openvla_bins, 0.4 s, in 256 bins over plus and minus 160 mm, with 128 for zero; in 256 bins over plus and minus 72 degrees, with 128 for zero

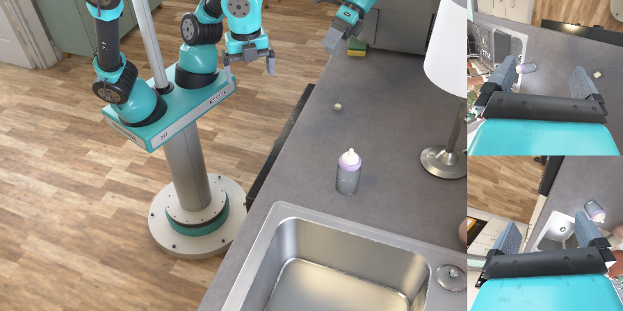R 39 -209 1079, 10 70 70, 98 -18 4, 94. L 270 -303 1212, -50 84 20, 29 -6 96, 94. Camera 939, -10 -70 -70

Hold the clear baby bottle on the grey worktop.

169 159 134 131 153 153 255 130 192 120 114 84 135 255
